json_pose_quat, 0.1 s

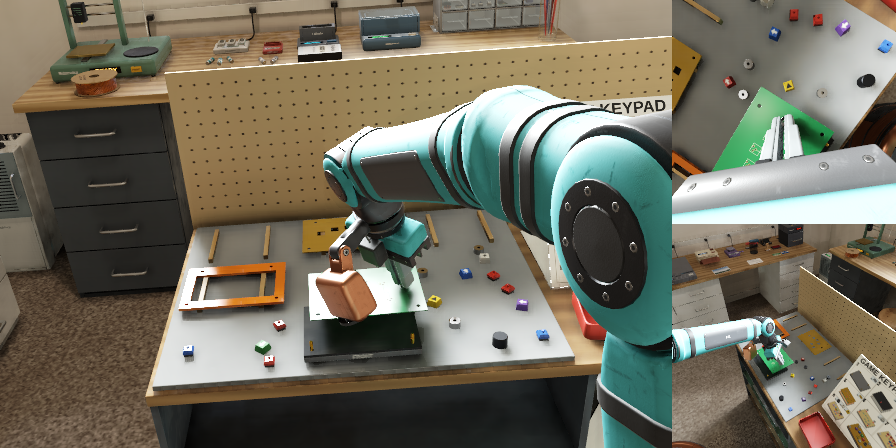R 740 -138 827, 14 -32 -94, -92 -38 0, 5. Base. Camera -30 287 1412, 81 -34 -49, -42 -91 -6
{"arm": {"position": [0.740, -0.138, 0.827], "rotation": [0.096, 0.819, -0.546, 0.148], "gripper": 0.005}, "base": [0.000, 0.000, 0.000]}

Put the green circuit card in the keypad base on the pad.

{"arm": {"position": [0.724, -0.117, 0.815], "rotation": [0.095, 0.819, -0.547, 0.146], "gripper": 0.000}}
